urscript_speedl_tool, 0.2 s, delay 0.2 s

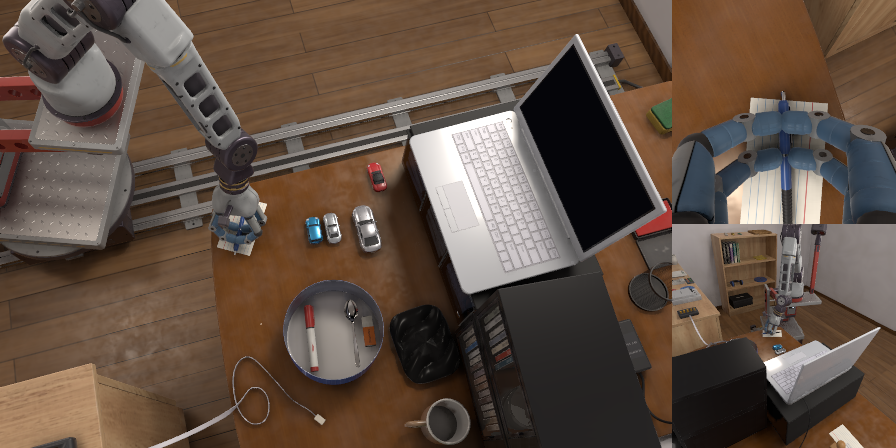R -208 1244 443, -6 91 -41, -99 1 16, 0, tips 18 -7 130, 18 5 130, -18 11 131, -18 -10 131. Base. Camera 1254, 0 93 36, 100 0 0

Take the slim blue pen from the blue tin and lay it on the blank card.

speedl(in_tool([0.011, -0.001, -0.022, 0.00, 0.00, 0.00]), a=5)
rq_move(117)
set_thumb([0.000, -0.043, 0.007])
set_index([0.000, 0.055, 0.014])
set_middle([0.000, 0.084, 0.015])
set_ring([0.000, -0.084, 0.017])
set_base([0.000, 0.000, 0.00])
